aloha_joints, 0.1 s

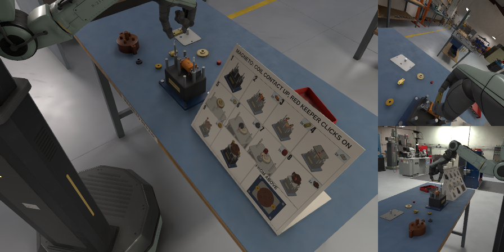R joints 61 -4 120 10 -80 -14, 342 -361 221, 0 0 -100, 70 -71 0, 18, tips 20 29 149, 20 78 150, 9 54 76, -14 52 68. Torso joints 830. Base. Camera -461 -545 738, 63 12 -77, 17 -99 -2
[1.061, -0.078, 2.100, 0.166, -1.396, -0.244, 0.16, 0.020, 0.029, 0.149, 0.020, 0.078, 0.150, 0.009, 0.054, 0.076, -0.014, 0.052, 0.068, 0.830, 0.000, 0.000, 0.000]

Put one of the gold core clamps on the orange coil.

[1.175, -0.033, 2.024, 0.227, -1.387, -0.354, 0.02, 0.022, 0.048, 0.144, 0.023, 0.058, 0.144, 0.009, 0.053, 0.077, -0.014, 0.051, 0.068, 0.830, 0.000, 0.000, 0.000]
